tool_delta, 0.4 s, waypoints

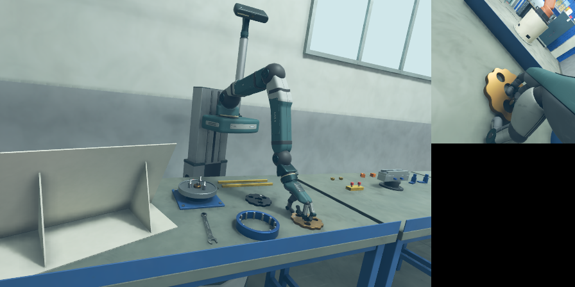R 361 407 807, 0 100 -1, 49 -1 -87, 30, tips 16 15 107, 16 78 108, 6 44 74. Base. Camera 404, 2 18 98, 100 -10 0

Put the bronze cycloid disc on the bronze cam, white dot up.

R500500503500500500493t501505499i501494500m500501499 B500500500
